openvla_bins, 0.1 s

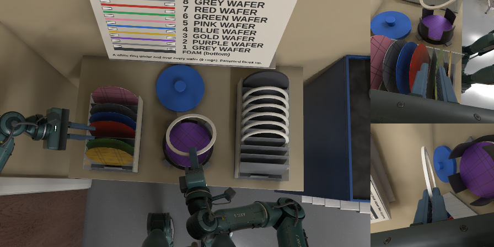R 22 83 925, -9 -79 61, 14 59 79, 4. L -275 28 939, 76 12 64, -5 99 -13, 16. Base. Camera 1957, 0 -17 -98

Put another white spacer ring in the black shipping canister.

126 133 135 127 126 134 0 117 137 131 124 125 129 37 128 128 128
